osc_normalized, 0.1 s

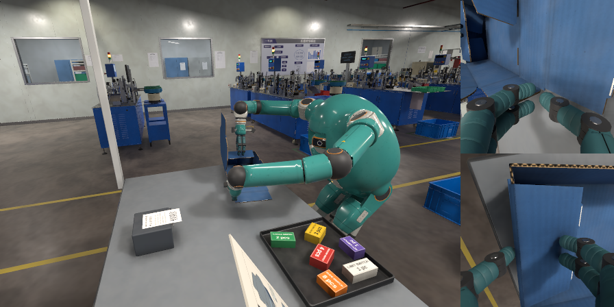R 509 -150 884, 8 18 -98, 0 98 18, 51, tips 0 -34 146, 12 33 147, -12 33 147. L 608 176 835, -4 -80 -60, 3 60 -80, 4, tips 0 11 146, 12 -10 147, -12 -10 147. Base. Camera 752 1057 1304, -15 -93 -33, -99 17 -3

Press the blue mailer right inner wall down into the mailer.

[0.000, 0.000, 0.000, 0.000, 0.000, 0.000, 0.22, 0.000, 0.000, 0.000, 0.000, 0.000, 0.000, 0.000, 0.000, 0.000, 0.072, -0.011, -0.003, 0.000, 0.000, 0.000, 0.93, 0.000, 0.000, 0.000, 0.000, 0.000, 0.000, 0.000, 0.000, 0.000, 0.000, 0.000, 0.000]
